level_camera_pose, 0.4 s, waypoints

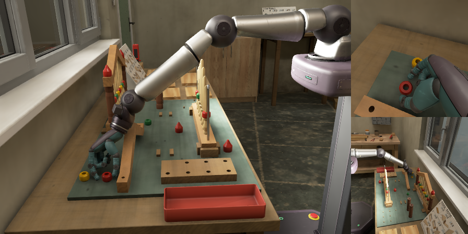R -226 479 805, 15 85 -50, -99 16 -2, 24, tips 15 19 124, 15 73 126, 6 43 74, -10 41 66, -21 39 60. Base. Camera 510, -1 35 94, 100 3 0
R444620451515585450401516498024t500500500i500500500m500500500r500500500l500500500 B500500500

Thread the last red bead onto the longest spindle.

R444621451516585450402517498013t500507500i500491500
